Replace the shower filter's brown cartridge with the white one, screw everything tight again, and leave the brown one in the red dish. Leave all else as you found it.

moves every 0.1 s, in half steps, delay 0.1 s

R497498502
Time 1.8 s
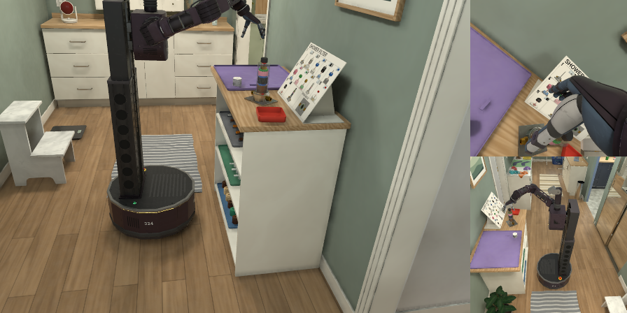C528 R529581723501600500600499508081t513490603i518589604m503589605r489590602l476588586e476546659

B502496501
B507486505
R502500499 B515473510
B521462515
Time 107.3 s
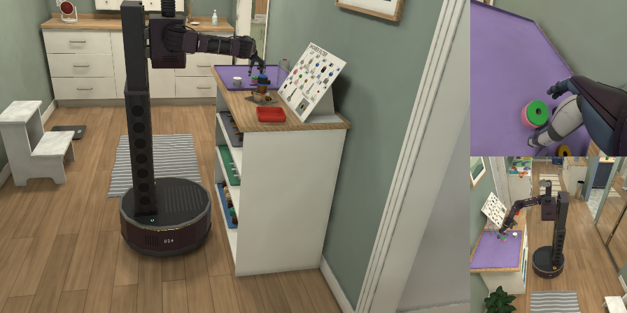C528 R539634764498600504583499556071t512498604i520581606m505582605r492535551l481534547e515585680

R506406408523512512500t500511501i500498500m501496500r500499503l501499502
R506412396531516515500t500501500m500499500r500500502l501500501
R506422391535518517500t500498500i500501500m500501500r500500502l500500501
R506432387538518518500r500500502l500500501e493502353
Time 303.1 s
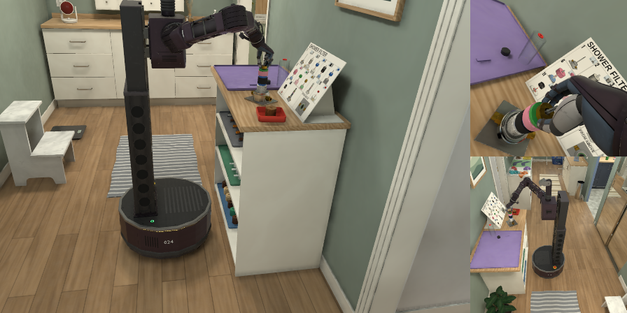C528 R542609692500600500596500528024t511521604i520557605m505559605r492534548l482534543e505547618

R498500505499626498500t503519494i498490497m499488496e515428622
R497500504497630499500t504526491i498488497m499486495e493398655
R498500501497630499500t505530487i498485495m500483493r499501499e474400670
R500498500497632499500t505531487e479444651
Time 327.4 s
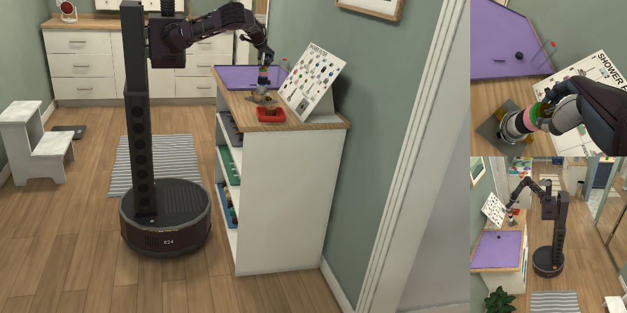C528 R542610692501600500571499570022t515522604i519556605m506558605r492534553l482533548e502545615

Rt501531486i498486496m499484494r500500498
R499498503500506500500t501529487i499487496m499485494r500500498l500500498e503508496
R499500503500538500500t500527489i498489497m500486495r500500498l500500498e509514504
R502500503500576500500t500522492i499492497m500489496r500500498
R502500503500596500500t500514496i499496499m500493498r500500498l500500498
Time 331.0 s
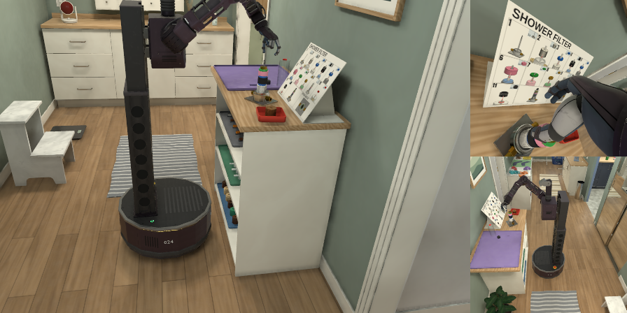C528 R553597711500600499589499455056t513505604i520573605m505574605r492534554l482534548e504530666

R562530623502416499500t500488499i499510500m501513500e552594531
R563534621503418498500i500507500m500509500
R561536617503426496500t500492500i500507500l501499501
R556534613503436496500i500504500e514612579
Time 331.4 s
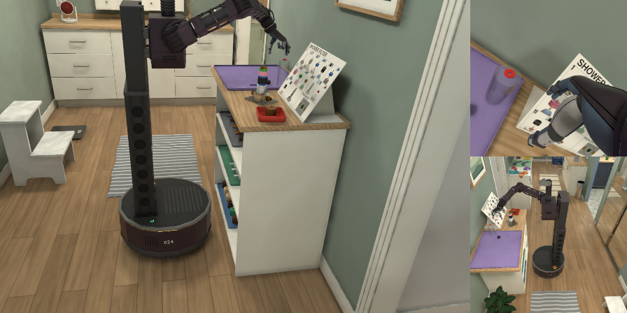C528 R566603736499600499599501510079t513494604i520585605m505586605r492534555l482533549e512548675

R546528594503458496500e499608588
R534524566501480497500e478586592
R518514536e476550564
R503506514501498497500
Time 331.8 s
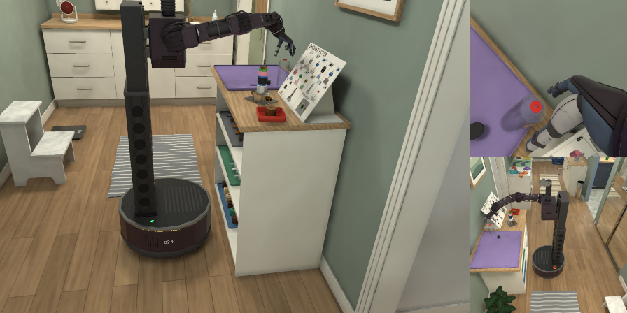C528 R575608753500600499594500535081t513491604i520586605m505587605r492534555l482532550e509565692

hold
hold
R500500500
hold
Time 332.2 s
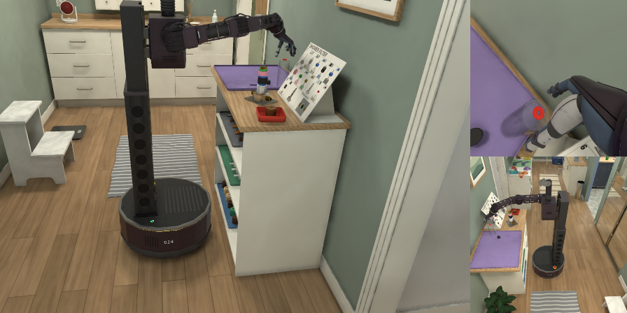C528 R575608753501600500594499535081t513491604i520586605m505587605r492534555l482532550e509566692

hold
hold
hold
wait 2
R496500500
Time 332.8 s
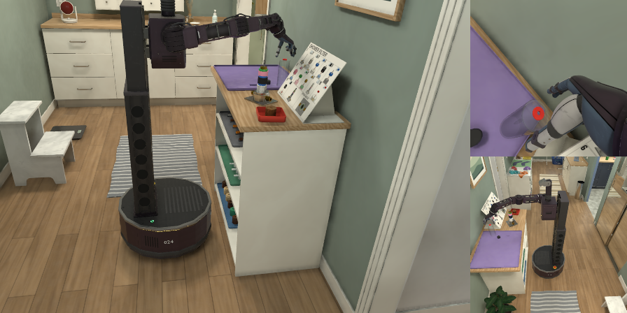C528 R575608753501600500594499535081t513491604i520586605m505587605r492534555l482532550e509566692

hold
R497498499
hold
hold
R497518504
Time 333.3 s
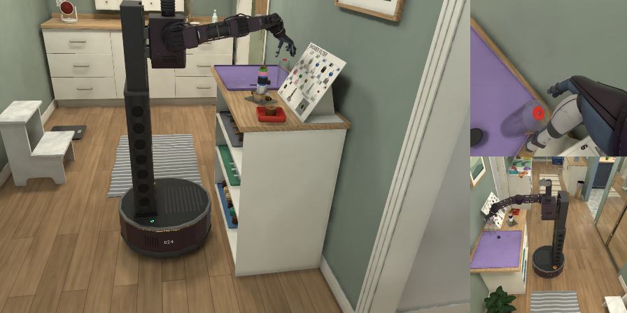C528 R575608753501600500594499535081t513491604i520586605m505587605r492534555l482532550e509566692

R498536505t500507501i500497500m500495500
R498544505i500497500e501538502
R498538501m500495500
R497528499i500501499m500497500
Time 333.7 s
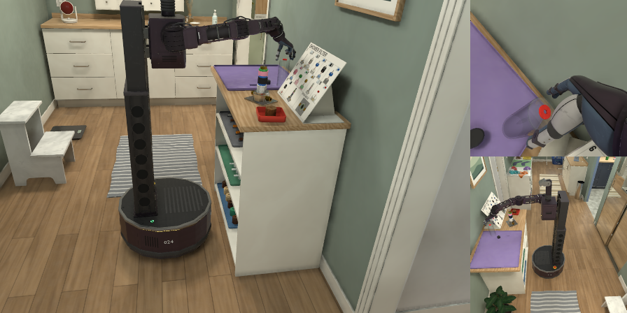C528 R575615754501600500594499535072t513497605i519581607m505583605r492534555l482532550e510571692

R497518499t500506499i500497498m500492500
Rt500510499i501496498m500488500
Rt500510500i501508498m500488500
Rt500503500i500504499m500498500
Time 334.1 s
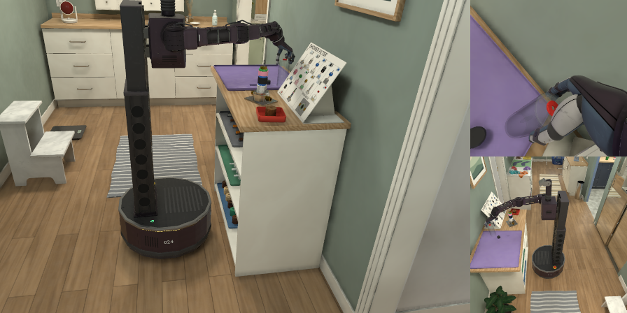C528 R575618754501600500594499535057t513505604i520576606m505574605r492534555l482532550e510573692

Rt500507500i500499500m500497500r500500499l500501499
Rt500511499i499491500m500495499r500500497l500500498
hold
Rt500511499i500495500m500492499l501500498
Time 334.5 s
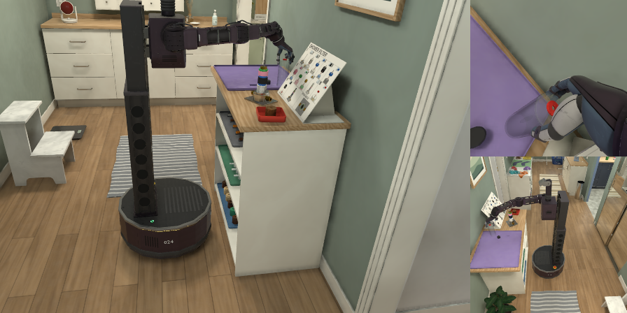C528 R575618754501600500594499535054t513508604i520577606m505574605r492534554l482533549e510573692

R497496502i500496500m500490499r500500498l501500498
R497486502i500496500m500489499r500500498
R495470498r500500498l500500498
R488444484
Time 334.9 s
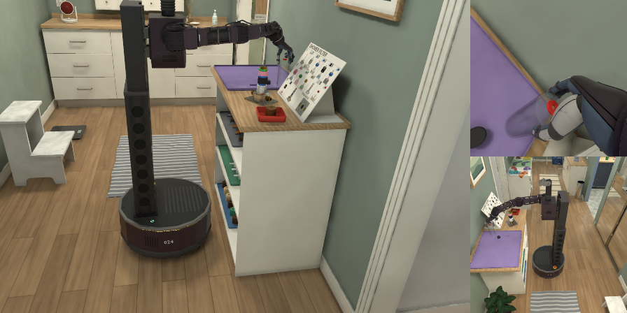C528 R575617754501600500594499535052t513509604i520574606m505573605r492534551l483533547e510571692

R479422466500502500500t500511499i500498500r500500498l500500498
R469404444500506500500
R460396428500510500500e520426400
R453398416500512500500t499512499r500501498l500501499e505404399
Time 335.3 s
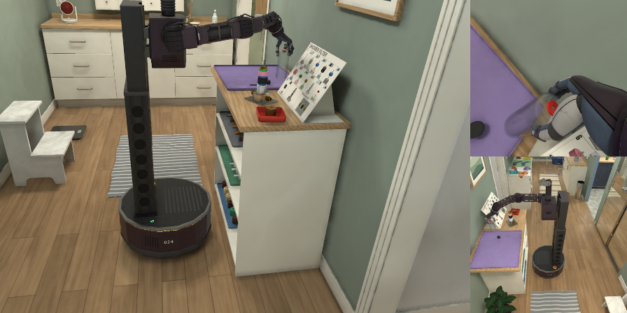C528 R571602746502600500595498532052t513508604i520573606m505573605r492534550l482533545e515560676

R450406411501514502500e487392404
R447414408499516503500e470388409
R446418407499516503500e453388416
R445418402499516503500e441394419
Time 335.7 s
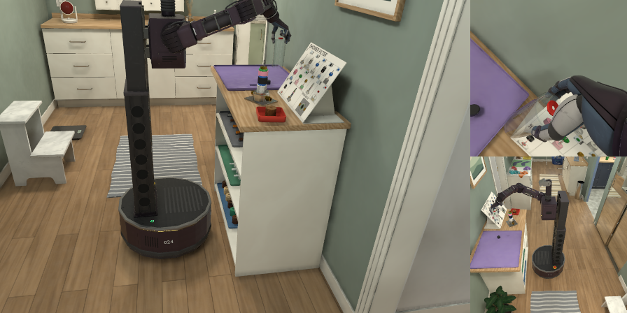C528 R561583728502600500597498523052t513508604i520573606m505573605r492535548l482534544e510538657

R447418397499516503500r499501499l500501499e435410417
R442422393498516501500e429422414
R440434394498514501500e430440411
R441450398498510501500e438464409
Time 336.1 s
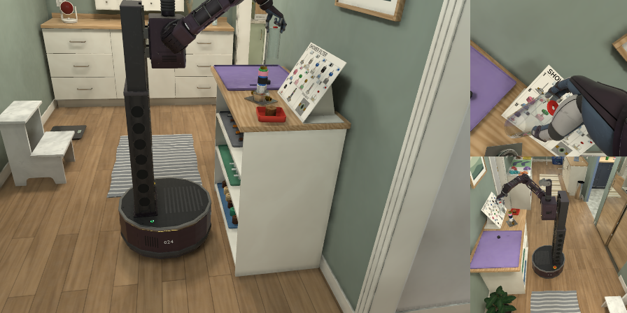C528 R551568708502600500599498512052t513508604i520573606m505573605r491536547l482535543e496522639

R447470410499508503500e452486414
R463496438
R479516466
R491518489
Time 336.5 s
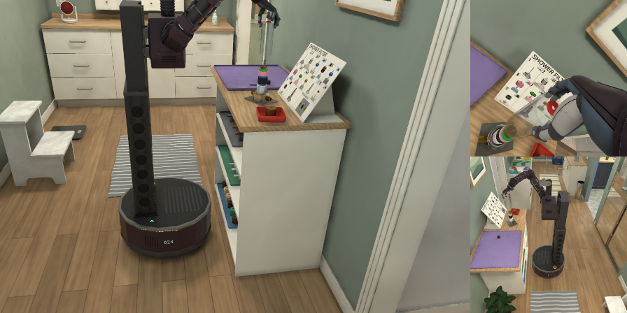C528 R542564691501600500600499508052t513508604i520573606m505573605r491536547l482535543e490521626

hold
hold
hold
R497506504497500499500
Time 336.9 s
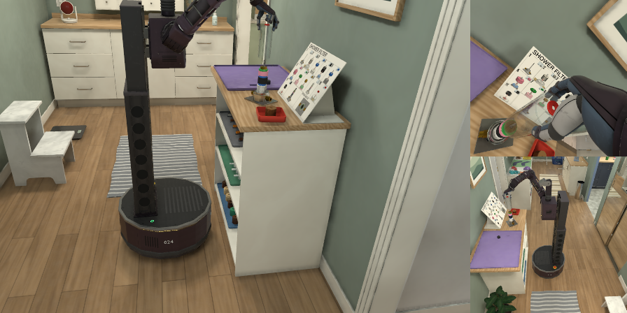C528 R542566691501600500600499508052t513508604i520573606m505573606r491536547l482535543e490521626

R498514505496500497500
R498520505498500497500
R498524505
R499528503
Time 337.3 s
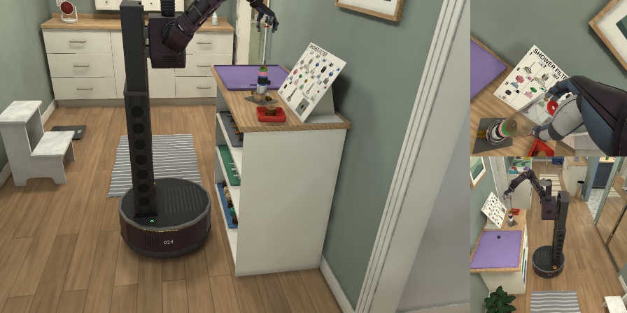C528 R542569691502600498600498508052t513508604i520573606m505573606r491536547l482535543e491522626

R499530503
R499536503
R499544503e508508502
R498562501t501512499
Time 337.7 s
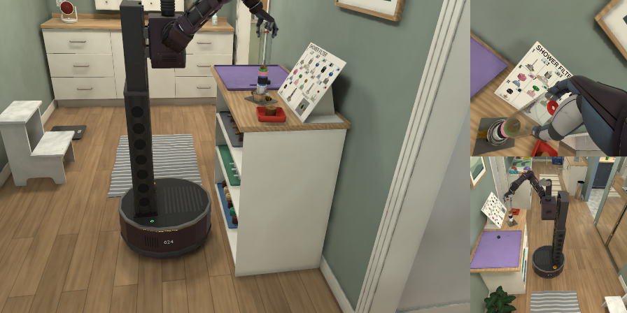C528 R542576691502600499600498508052t513508604i520573606m505573606r491536547l482535543e493524626

R498578501
R500590500
R500590500
R497584499e536544503
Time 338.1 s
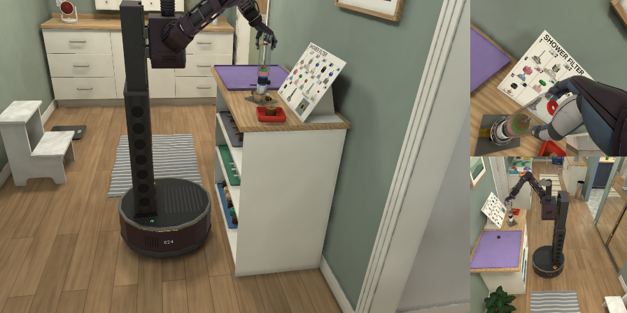C528 R542592691502600498600498508052t514508604i520573606m505573606r491536547l482535543e499529627

R495572503e533544502
R495554503
R497538504
R497526502
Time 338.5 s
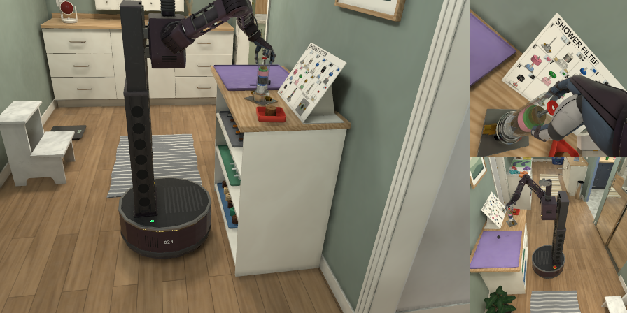C528 R542606691502600499600498508052t514508604i520573606m505573606r491536547l482535543e504536628

R497516502
R498508501
hold
hold
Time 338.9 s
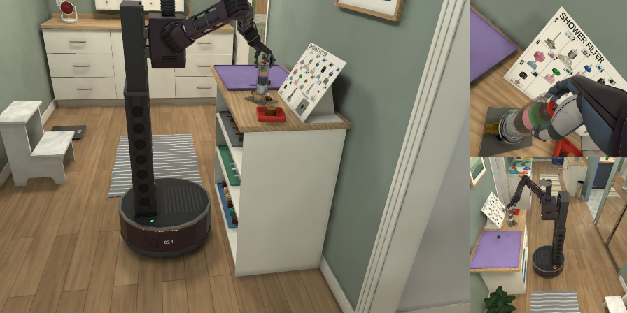C528 R542609691502600499600498508052t514508604i520573606m505573605r491536547l482535543e505538628

R497500502500498500500t499509500i499499500m500493499
R497500502499496498500t500503500i500499500m500498500
Rt500499500i500501500m500501500
R498498501t500497500i500503500m500503500
R501486502t500495500i500505500m500505500
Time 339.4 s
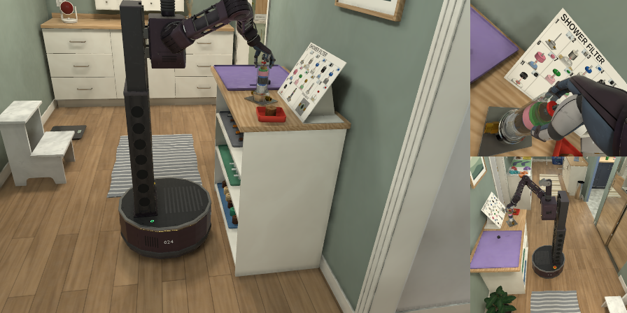C528 R542609691503600498599497510054t514507604i520574606m505574606r491536547l482535543e505538628

R501470502t499484499i500513499m500514499r500500503l500500502
R499450503t499487500i500509500m500510500r500499503l500499503
R498438508t499494500i500502500m500503500r500500505l501498505
R504454532500498500500t499500500i500498500m500498500r500500503l500499503
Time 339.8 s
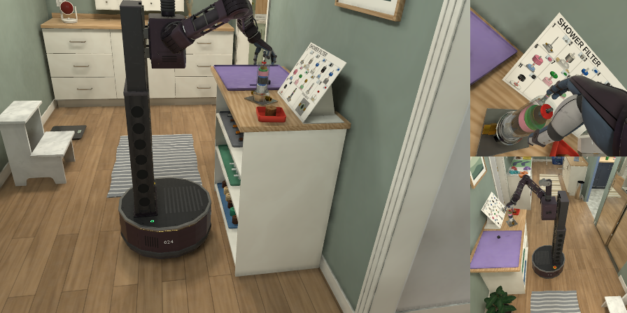C528 R542602691503600498599497510080t513493604i520586605m505586605r491535550l482534545e502534627

R511484560498496501500t500505500i500495500m500495500r500499505l501499504e512486555
R515526592499492503500t500503501i500501500m500499500e532504585
R517556612501486502500t500508501i500497501m500497500r500499501l501500501e541524603
R519572620502480499500t500501500i500499500m500499500r500500501l500500501
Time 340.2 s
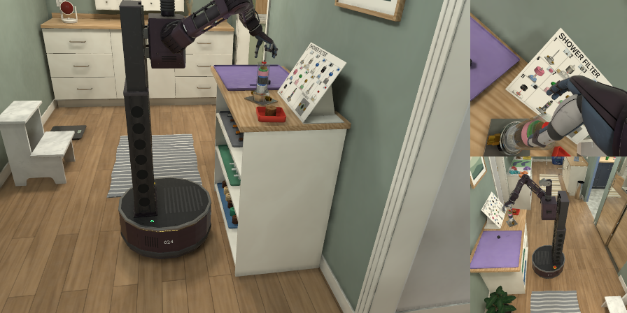C528 R544602704502600498599498514072t512497605i520582606m505582605r491534555l482533549e507535642

R521576619502476499500t500505500i500496500m500497500r500500499l500500499
R520578617502476499500t500500499i500499499m500496500r500500501l500500501e540580592
R519580616503476501500t500502500i500497500m500495500e534592589
R519582616503476501500t500502500i500496500m500495500e521590591
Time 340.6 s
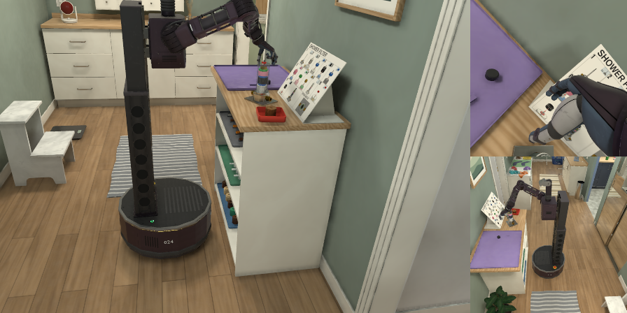C528 R549617728501600498596499529064t513502605i520579605m505578605r491534555l482533549e515549661

R519580616502476499500t500503500i500495500m500495500e506584597
R519578616502478499500e496594596
R519574608502482499500t500502500i500497500e489612591
R517562587t500500499i500499500e483608572
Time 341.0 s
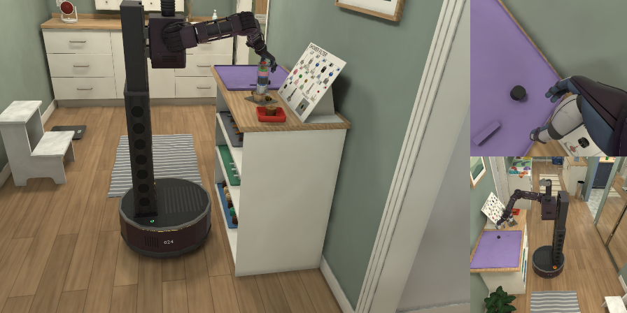C528 R553633751500600499590500543056t513504605i520574605m505573605r491534555l482533550e515568681

R513548559503496496500t500505500i500497500m500497500r500500499l500500499
R506526531t500500499i500499500m500499500r501500500l501500500e486550528
Rt500506500i500496500m500497499r500500499l500500499
Rt500499500i501500500m500501500r500500501l500500501
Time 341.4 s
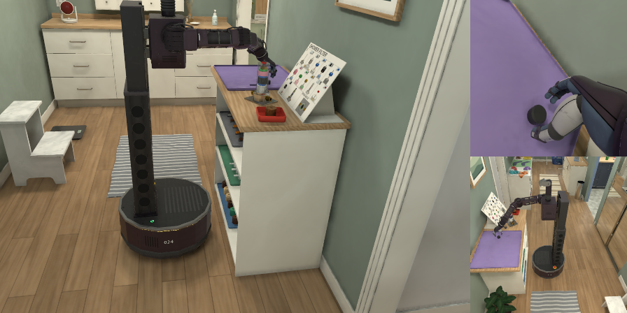C528 R555641762501600500589500546052t513507604i520572605m505571605r492534555l482533550e512580688

Ri500501500
Rt500498500
Ri500501500
R498504501t500501500
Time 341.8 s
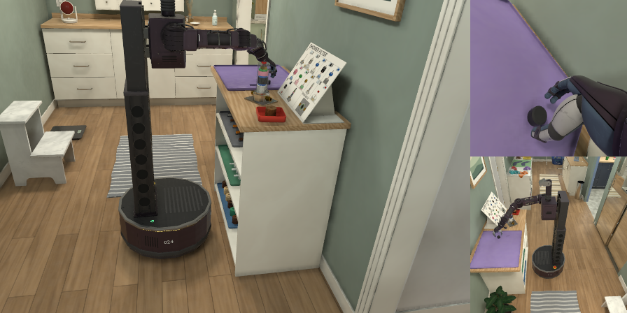C528 R555641762501600500589499546053t513507604i520572606m505572605r492534556l482533551e512580688

R500520500t500508500i500496500m500496500r500500499l500500499
R500534500t500504500e496538500
R499534498t500509500m500495500e496542497
R499526498500500500500t500503500i500496500m500496500e496530497
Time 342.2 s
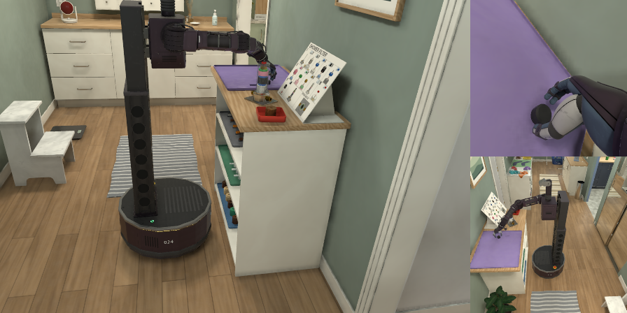C528 R556646762501600500589499546044t513512604i520569606m505568605r492534555l482533550e511585688

Rt500507500i500491500m500491500r500500501e497514499
Rt500508499i500494500m500495499r500500499
Rt500503500m500496500r500500501
Rt500503500i500495500m500495500
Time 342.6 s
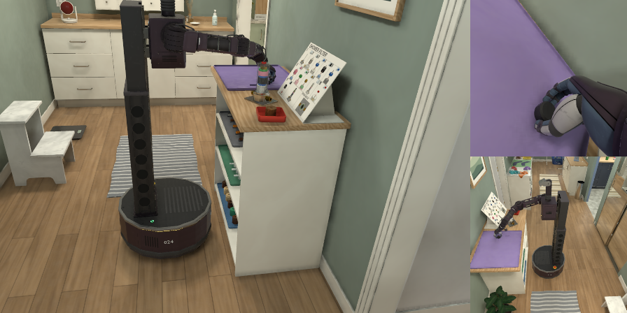C528 R556648762501600500589499546030t513519604i520562606m505562605r492534555l482533550e511587688

Rt500503499i500496499m500497499
Rt501515496i499491498m500492497r500500498l501500499
Rt502526491i499488496m500489495l501500498
Rt503527490i499487496m500488495
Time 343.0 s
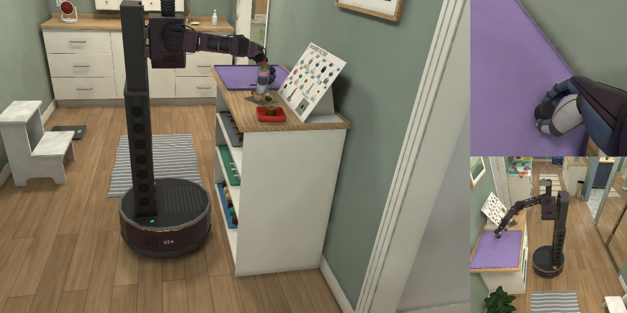C528 R556648762501600500589499546025t513521604i520558605m505559605r492534554l482533549e511587688

Rt502527490i498486496m500486495r500500498l501500498
R497494499r500500498l500500498
R499482498r500500498e503504494
R499464494r500500498l500500498e508502486
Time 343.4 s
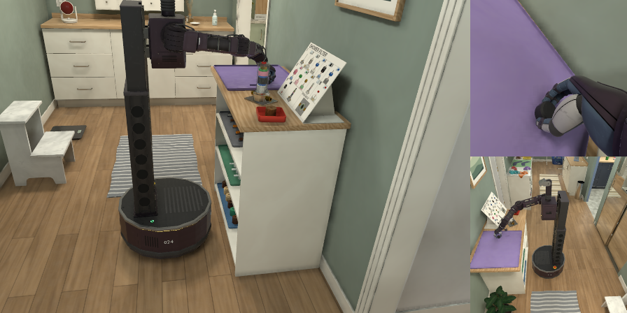C528 R556646762501600500589499546024t513522604i520557605m505559605r492534552l482533546e511587688

R495434480t502525491i499488497m500487496r500500498e519486464
R492406461t502523492i499489497m500488496r500500498l500501498
R485394437t502521493i499490497r500500498e534436417
R479396418t502519495i499491498m499489497r500500498l500501498e532428402
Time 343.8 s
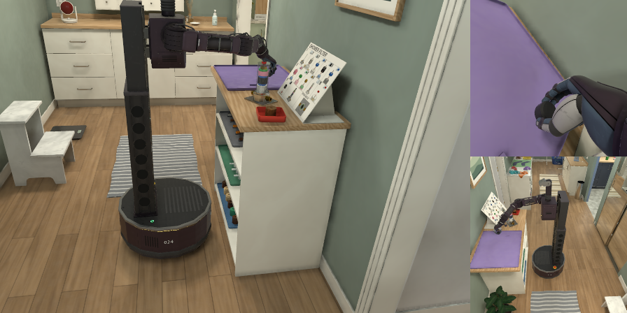C528 R555630755502600501589498546024t513522604i520557605m506560605r492534550l482534544e516580677

R476406404498496501500t501517495i499492498m499490497r500501498e524436395
R476412396499488503500t501516495i499493498m500491497l500501499e514438387
R477420394497454504500t501514496i499494498m500493497e503448366
R477426394497420502500t501513497r500501499e492468358
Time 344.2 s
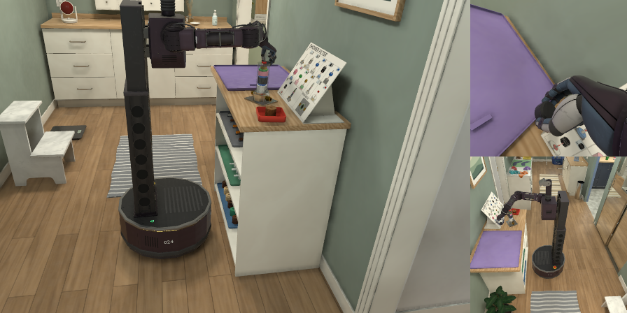C528 R550613735501600500582499557025t513521604i520558605m505560605r492534548l482535543e519568653

R478436400498396501500t501518495i498492498m500490497e485490375
R478446407499388503500t502526491i498487497m500486496
R481452412501386502500t502527490m500486495r499501499
R482456414501382502500i498486496e489502460
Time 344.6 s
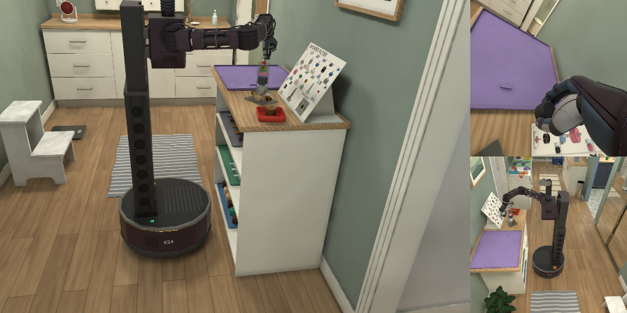C528 R546601716501600500523500597024t513522604i520557605m505560605r492535547l482535543e517568633

R483462420501392502500t502523492i498488497m499487496e491478480
R484470431501412502500t502520493i498490497m499489496e491464489
R485478437499428503500t501516495i499492498m500490497e490452494
R486488442499444503500t501512497i499494499m501493498e484438493
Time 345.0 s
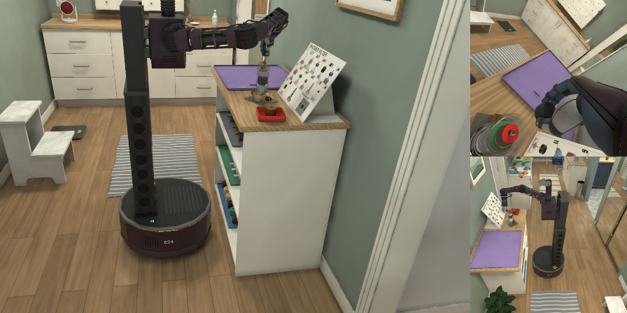C528 R542596702501600501460499592024t513522604i520557605m504559605r491536547l482535543e515562629

R489500447500464500500t500510498i499495499m501494498e480448481
R491508459500482500500t500509498i499496499e488474482
R495508478t500508498i499497499m500495498e494490490
R497504495498498501500t500509498e499498498
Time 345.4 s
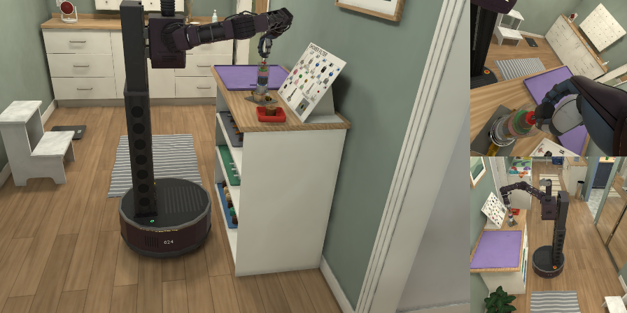C528 R541597693500600502445499584025t513520604i520557605m505559605r491536547l482535543e512556626

Rt501513497i499495499m500493498
Rt502520495i499491498m499490497r500500501
Rt502526491i499488496m499486495
Rt502524491
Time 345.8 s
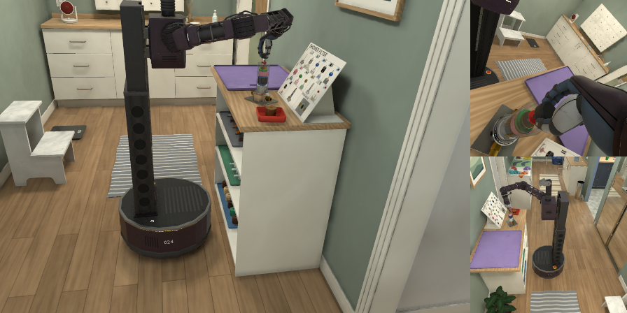C528 R541597693500600501445499583024t513522604i520557605m505560605r491536547l482535543e512556626

R497500499t501520493i498490497m500488496r500501499
R496504497t501518494i498492498m500489496
R497508495t501517495m500490497
R497510495t501516495i499493498
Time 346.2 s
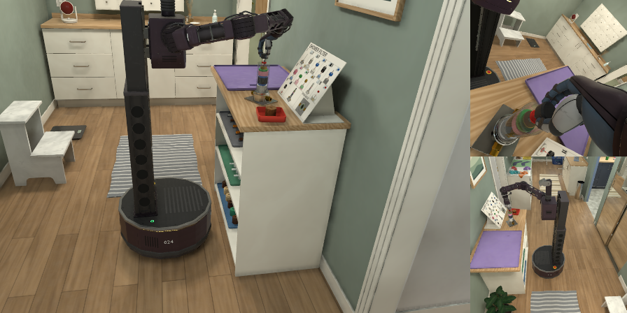C528 R541597693500600501445499584024t513521604i520557605m504559605r491536547l482535543e512556626

R496510497t501515496m501491497
R497512499t500514496
R497512499i499494499
R497508499t500515496
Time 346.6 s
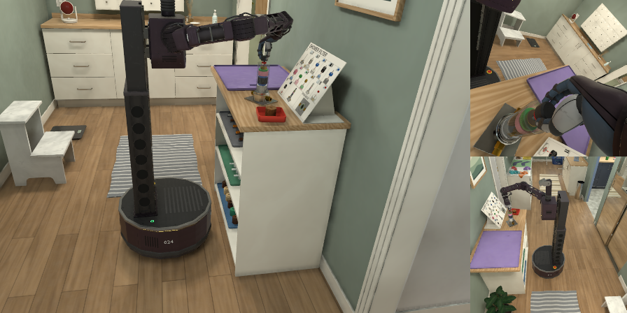C528 R540600692500600501445499584024t513521604i520557605m505560605r491536547l482535543e512557625

Rt501517495i499492498m500490497
Rt502518495i499491498m500489497
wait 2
R497500499499550498500t501516496i499492498
R497500499497598499500t501515496i499493498m499491497e457472432
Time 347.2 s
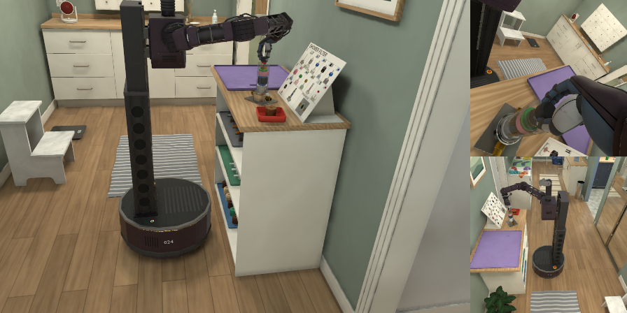C528 R540600692500600501447499585024t513522604i520557605m506560605r491536547l482535543e511557622

R497500499500620500500t501513496
R498500501500620500500t502511497i498494498m499491497e448442451
R498498501502612499500t502511497i498493498m500489497
R498498501502600499500t502515496i498490498m500487496
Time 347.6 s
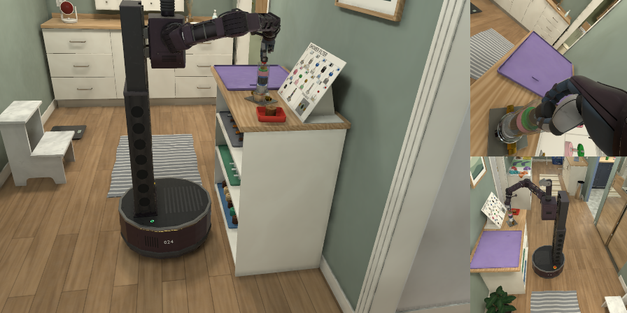C528 R541600692501600500524500597025t513523604i520558605m505561605r491536547l482535543e501547612

R498498501502594499500t502521493i498486497m500484495
R498498501500592500500t501523492i498486496e484440532
R498500501500590500500t501521492i498487496e504476528
R500500500500596500500t501518494i498489497m499487496e518492536
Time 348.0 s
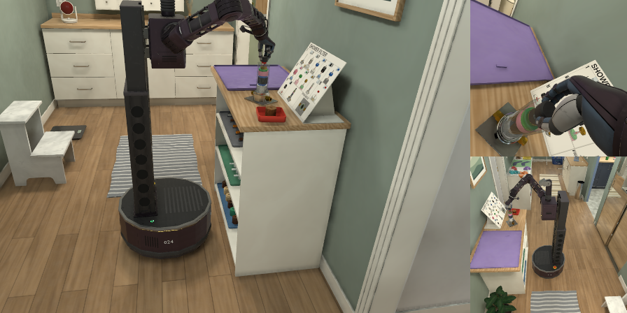C528 R542600692500600500578500563024t514523604i521558605m505561605r491536547l482535543e498536617

R500498500498608501500t501515496i498491498m499489497
R500500500497622499500t500513496i498492498m500490497e517454600
R500500500497630499500t498511497i498493498m500491497e510444625
R499500498497630499500t498509498i499494499m500493498e489434648
